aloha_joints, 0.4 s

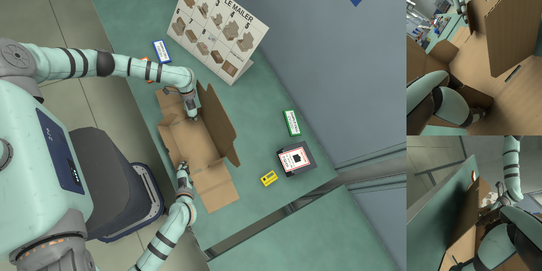R joints -4 28 -25 110 72 -49 -65, 356 -109 43, 53 19 -83, 9 95 28, 50, tips 13 -2 104, 12 84 104, 5 37 62. L joints 37 26 -39 66 97 -74 -52, 474 113 14, 10 0 -100, 2 100 1, 0, tips 11 -31 104, 15 -41 105, 3 -43 105. Torso joints 391. Base. Camera 231 -233 971, 25 24 -94, 89 -44 12
[0.649, 0.457, -0.686, 1.159, 1.689, -1.299, -0.902, 0.00, 0.011, -0.031, 0.104, 0.015, -0.041, 0.105, 0.003, -0.043, 0.105, -0.074, 0.482, -0.432, 1.924, 1.264, -0.849, -1.127, 0.62, 0.013, -0.002, 0.104, 0.012, 0.084, 0.104, 0.005, 0.037, 0.062, 0.391, 0.000, 0.000, 0.000]

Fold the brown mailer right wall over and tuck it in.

[0.647, 0.432, -0.681, 1.099, 1.695, -1.285, -0.956, 0.00, 0.015, -0.047, 0.098, 0.016, -0.031, 0.101, 0.003, -0.039, 0.103, -0.034, 0.636, -0.363, 1.901, 1.496, -0.854, -1.202, 0.60, 0.013, -0.002, 0.104, 0.013, 0.081, 0.104, 0.005, 0.037, 0.063, 0.390, 0.000, 0.000, 0.000]
